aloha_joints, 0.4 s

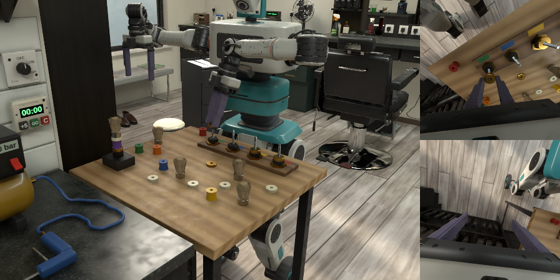R joints 115 100 -86 129 -74 115 -147, 256 -422 180, 0 0 -100, 0 100 0, 128. L joints 101 26 -95 132 80 -81 82, 348 32 95, 28 -13 -95, 42 91 0, 34. Torso joints 354. Base. Camera 1379 803 542, -74 -56 -37, -61 80 0
[1.762, 0.455, -1.650, 2.296, 1.390, -1.410, 1.432, 0.26, 2.015, 1.743, -1.493, 2.250, -1.288, 2.014, -2.574, 1.00, 0.354, 0.000, 0.000, 0.000]

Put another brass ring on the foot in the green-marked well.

[1.740, 0.449, -1.673, 2.299, 1.351, -1.402, 1.446, 0.00, 2.015, 1.743, -1.493, 2.250, -1.288, 2.014, -2.574, 1.00, 0.354, 0.000, 0.000, 0.000]
